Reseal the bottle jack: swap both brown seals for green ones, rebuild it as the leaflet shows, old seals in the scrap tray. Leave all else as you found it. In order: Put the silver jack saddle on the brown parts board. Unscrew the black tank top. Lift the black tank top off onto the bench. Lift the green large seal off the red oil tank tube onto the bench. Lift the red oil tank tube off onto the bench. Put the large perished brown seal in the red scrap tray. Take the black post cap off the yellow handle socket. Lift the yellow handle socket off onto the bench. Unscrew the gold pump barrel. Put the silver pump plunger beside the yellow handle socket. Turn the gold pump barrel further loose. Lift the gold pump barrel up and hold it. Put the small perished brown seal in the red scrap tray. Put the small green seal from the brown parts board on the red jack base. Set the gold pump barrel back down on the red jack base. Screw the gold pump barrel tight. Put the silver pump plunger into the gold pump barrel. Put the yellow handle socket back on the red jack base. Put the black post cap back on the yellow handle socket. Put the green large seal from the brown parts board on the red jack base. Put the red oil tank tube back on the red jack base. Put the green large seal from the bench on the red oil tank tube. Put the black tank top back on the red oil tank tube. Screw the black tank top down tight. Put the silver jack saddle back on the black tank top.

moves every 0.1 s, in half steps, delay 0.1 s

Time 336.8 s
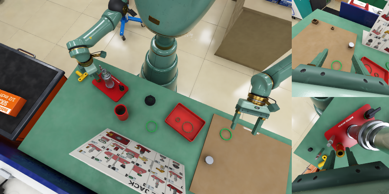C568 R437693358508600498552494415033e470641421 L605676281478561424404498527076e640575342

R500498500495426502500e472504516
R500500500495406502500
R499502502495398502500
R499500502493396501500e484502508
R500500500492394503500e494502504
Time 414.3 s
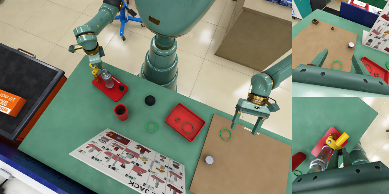C568 R442682366499600500471500596014e463646434 L605676281478561424404498527076e640575342

R500510500
R499512502
R499514502
hold
R499516502
hold
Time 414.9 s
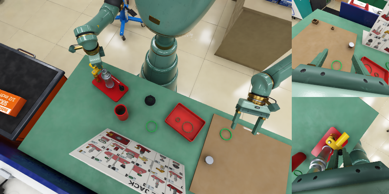C568 R442683366499600499471500596014e463646434 L605676281478561424404498527076e640575342

hold
R499514502
R499512502
R499510502
R499506502
hold
R499504502
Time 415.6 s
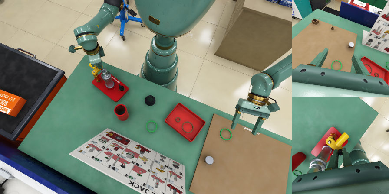C568 R442683366499600500471500596014e463646434 L605676281478561424404498527076e640575342

hold
hold
R499504502500500500509
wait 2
R499504502502500501509
hold
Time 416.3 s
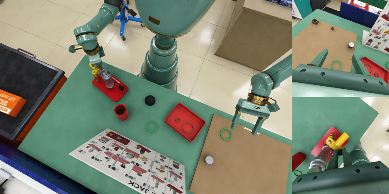C568 R442683366499600499471500596015e463646434 L605676281478561424404498527076e640575342

hold
R499502502
R499500502
R499498502
R499496502
R499494502
R499492502
R499490502
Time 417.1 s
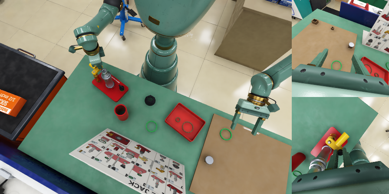C568 R442683366499600500471499596015e463646434 L605676281478562424404498527076e640575342

R499490502498500499509
hold
hold
hold
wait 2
R499496502500500500514
